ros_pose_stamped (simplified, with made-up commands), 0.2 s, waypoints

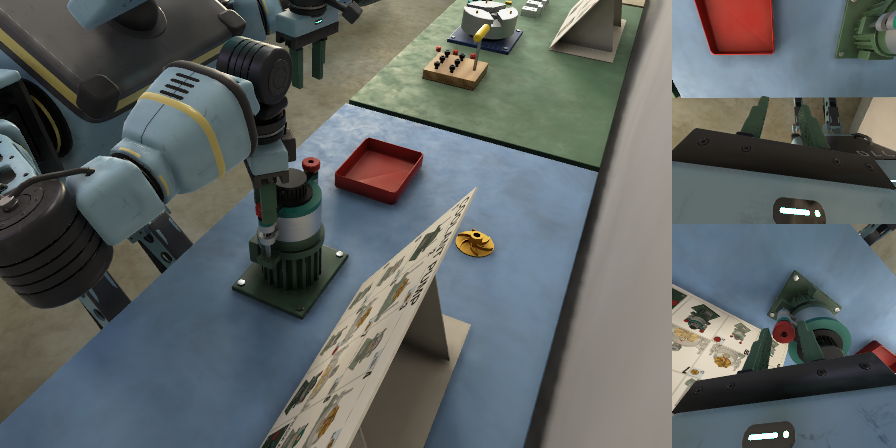R 414 -93 200, 1 0 -100, -74 68 -1, 37. L 309 210 252, -1 0 -100, -22 -98 0, 43. Base. Camera 793 -614 707, -34 68 -65, 88 47 3
right_pose: {position: {x: 0.4145, y: -0.0930, z: 0.1998}, orientation: {x: -0.403, y: 0.915, z: -0.002, w: 0.004}}
right_gripper: {position: 0.0367}
left_pose: {position: {x: 0.3088, y: 0.2099, z: 0.2517}, orientation: {x: 0.994, y: -0.109, z: -0.003, w: 0.001}}
left_gripper: {position: 0.0425}
base: {forward: 0.0000, left: 0.0000, turn_left: 0.000}

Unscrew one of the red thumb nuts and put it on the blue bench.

right_pose: {position: {x: 0.4146, y: -0.0931, z: 0.1998}, orientation: {x: -0.178, y: 0.984, z: 0.001, w: 0.002}}
left_pose: {position: {x: 0.3086, y: 0.2098, z: 0.2519}, orientation: {x: 0.994, y: -0.109, z: -0.003, w: 0.001}}
base: {forward: 0.0000, left: -0.0001, turn_left: 0.000}
